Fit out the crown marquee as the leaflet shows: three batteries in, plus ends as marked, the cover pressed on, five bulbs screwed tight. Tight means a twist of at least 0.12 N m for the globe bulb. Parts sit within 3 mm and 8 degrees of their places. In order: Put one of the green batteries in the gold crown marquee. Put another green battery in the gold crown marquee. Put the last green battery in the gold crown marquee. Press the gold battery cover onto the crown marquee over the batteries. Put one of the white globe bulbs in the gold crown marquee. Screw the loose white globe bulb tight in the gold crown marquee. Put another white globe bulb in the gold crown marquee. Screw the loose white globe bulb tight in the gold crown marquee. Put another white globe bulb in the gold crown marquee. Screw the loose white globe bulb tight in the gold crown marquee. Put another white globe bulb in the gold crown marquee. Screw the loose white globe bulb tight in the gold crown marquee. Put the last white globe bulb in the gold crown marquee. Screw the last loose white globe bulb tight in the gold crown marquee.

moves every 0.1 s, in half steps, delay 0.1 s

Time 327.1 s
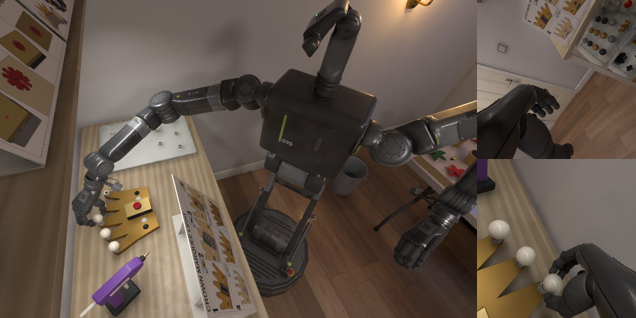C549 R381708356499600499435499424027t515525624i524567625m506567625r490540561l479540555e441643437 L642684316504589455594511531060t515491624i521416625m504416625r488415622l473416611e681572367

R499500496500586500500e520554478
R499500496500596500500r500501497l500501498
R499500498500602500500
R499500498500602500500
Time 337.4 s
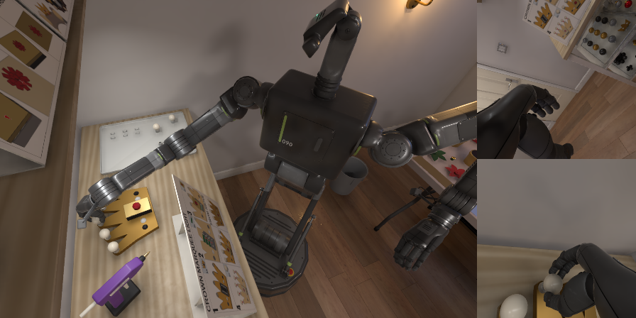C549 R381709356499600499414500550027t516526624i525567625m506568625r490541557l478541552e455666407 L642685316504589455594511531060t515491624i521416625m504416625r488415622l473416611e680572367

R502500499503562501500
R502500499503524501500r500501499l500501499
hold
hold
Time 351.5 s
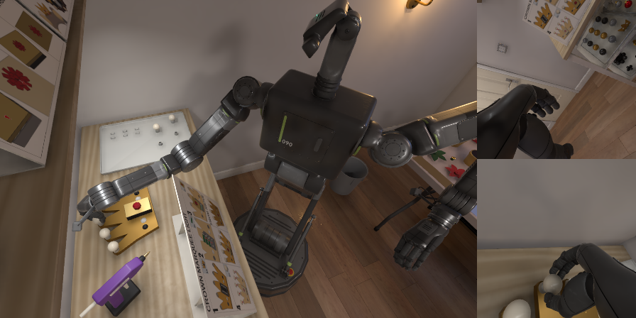C549 R381709357499600500407499536030t514524624i524568625m506568626r491541557l478541551e461672402 L642685316504589455594511531060t515491624i521416625m504416625r488415622l473416611e680572367

Rt500499500i500501500m500501500
Rt500499500i500501500m500501500
R499502498500478500500t500498500i500502500m500502500
R499502498499440498500t500497500i500503500m500503500
R498500501499410498500i499503500m500503500
R496498501500400500500i500501500
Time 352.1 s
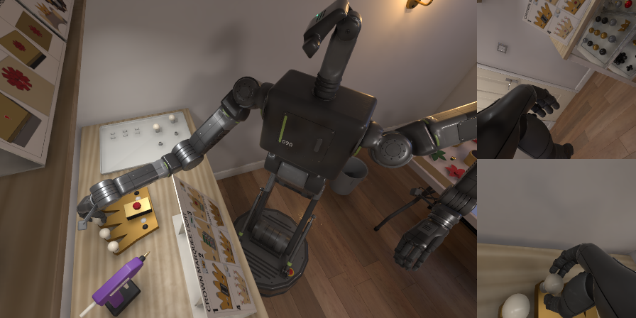C549 R381710356500600500400500509035t514522624i524571625m506571626r491540557l478540552e461674411 L642685315504589455594511531060t515491624i521416625m504416625r488415622l473416611e680572367

R498498501498400501500i500501500m500502500r500499502l501500502
R499498498498400501500r499501505l501500503
R499498498498398501500t501500500r499500505l500499503
R499498496498398501500r500499503l500499505
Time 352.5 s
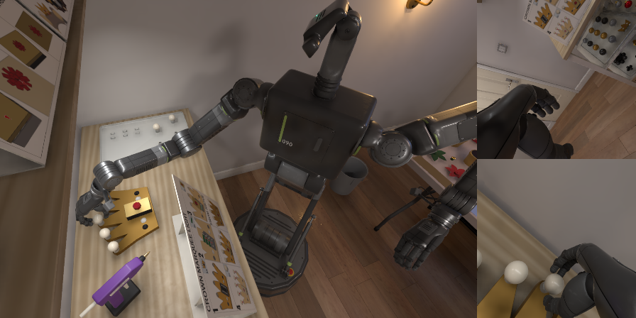C549 R382710356500600500425500434038t514521624i524573625m506574626r490541562l479540555e456671424 L642685316504589455594511531060t515491624i521416625m504416625r488415622l473416611e680572367

R497496497497400499500r500499503
R497496499499400498500l501500504
R497496499497422499500r500500502
R499496498498458501500l500500501
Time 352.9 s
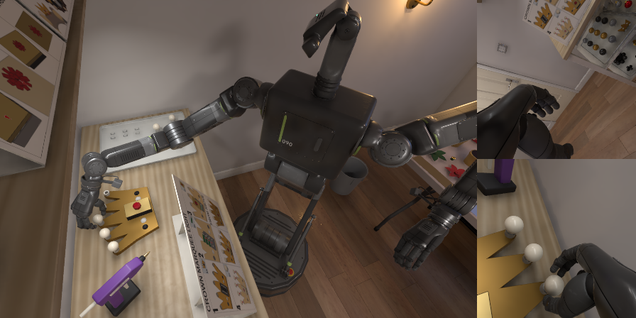C549 R382710356500600500477500403038t515521624i524573625m506574626r490540564l479539559e448661419 L642684316504589455594511531060t515491624i521416625m504416625r488415622l473416611e680572367

R499498498498488501500r500501501
R500498500
hold
Rt500503500i500497500m501496500
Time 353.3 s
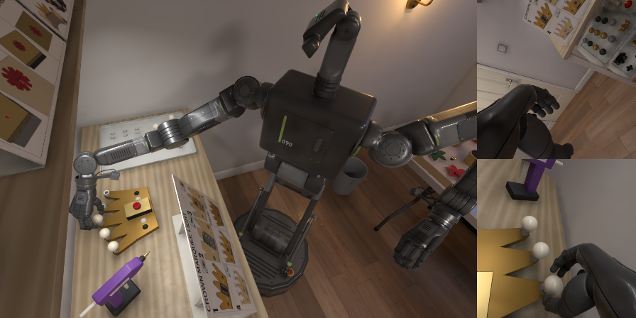C549 R382709356500600499487499401038t515521624i524573625m506574626r490540566l479539560e448660419 L642684316504589455594511531060t515491624i521416625m504416625r488415622l473416611e680572367

Rt500505500i500495500m501494500
R497500497t500505500i500495500m500494500
Rt500499500i500495500m500494500
R499500496502502499500i500495500m500494500
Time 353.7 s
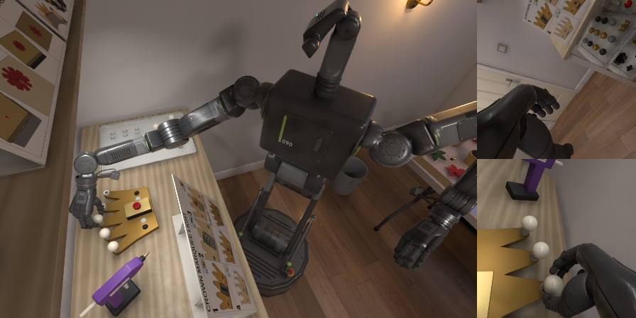C549 R381709356500600499487499401031t516523625i524568625m506568626r490540566l479539560e448659418 L642684316504589455594511531060t515491624i521416625m504416625r488415622l473416611e680572367

R499500498t499500500i500495500m500499499
R500500500500508500500t500506499i499499499m500497498
R498500501500540500500t501514497i499497498m500495497r500500498l500500498
R498500501500574500500t501518496i499495498m499492497r500500497l501500497
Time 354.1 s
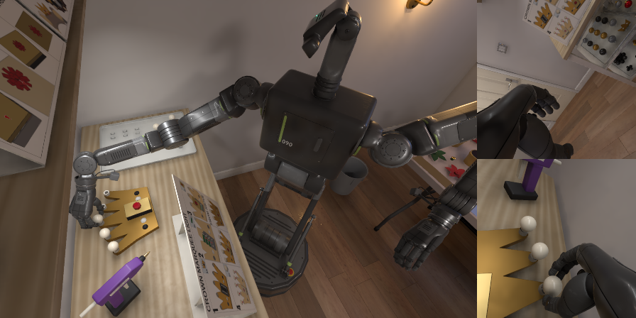C549 R381709355500600499481499402029t515522625i524566625m507566625r490540566l478539560e449662421 L642685316504589455594511531060t515491624i521416625m504416625r488415622l473416611e680572367

R498500501500592500500t501514497m499493498e534548536
R497500499500596500500t501515497i499493499m499492498r500500497l501501497
R499500498500598500500t501516496i499492498m500491497r500500497
R499500498500600500500t501517496i499491498m500490497l500500498
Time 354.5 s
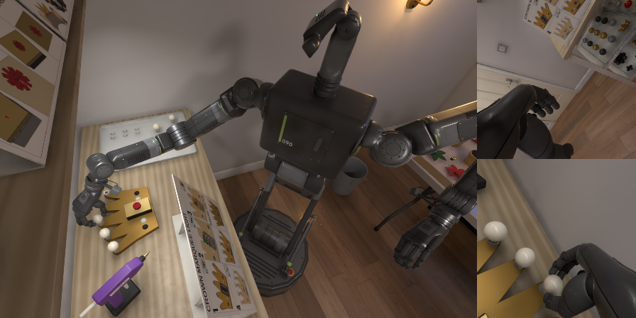C549 R381710356500600499426500433028t516524624i524566625m506566626r490540562l479540556e456670424 L642684316504589455594511531060t515491624i521416625m504416625r488415622l473416611e680572367

R499500498500600500500r500500497l500500498
R501500497502600499500l500500498
R501500497502600499500
R503500497502598499500r499501498l500501498
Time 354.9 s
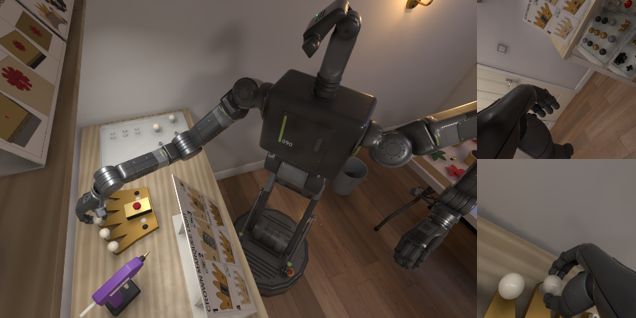C549 R381710356499600499400499499027t515524624i524565625m506566626r491540559l479540553e460674411 L642685316504589455594511531060t515491624i521416625m504416625r488415622l473416611e680572367

R503500497502566499500
hold
R501500497502504499500t502517496m500490496r500501499l500501499
hold
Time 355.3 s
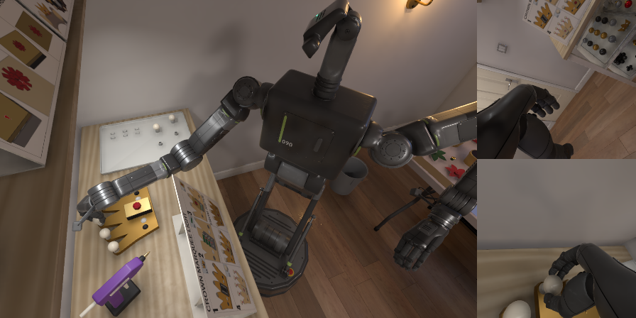C549 R381710356499600500407499536027t515524624i524565625m506566626r490541557l478541552e461671403 L642685315504589455594511531060t515491624i521416625m504416625r488415622l473416611e680572367

hold
Rt501509498i499495499m500494498
Rt500501500i500499500m500499500
Rt500499500i500501500m500501500
R501500497499492498500t500498500i500501500m500501500
